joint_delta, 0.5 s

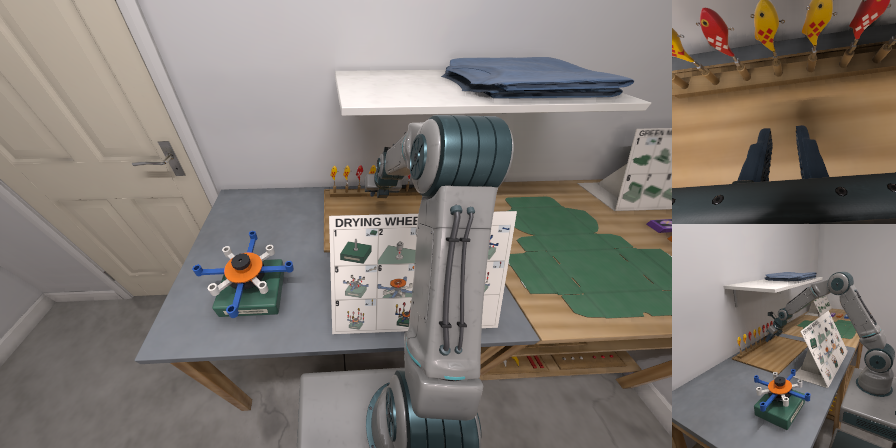R joints 6 29 2 99 1 18 -1, 699 -39 96, 56 -2 -83, -5 -100 -2, 24. Torso joints 460. Base. Camera 6 146 616, 72 -4 -69, -5 -100 0

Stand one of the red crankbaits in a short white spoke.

R641607585352510516372500 B500500500
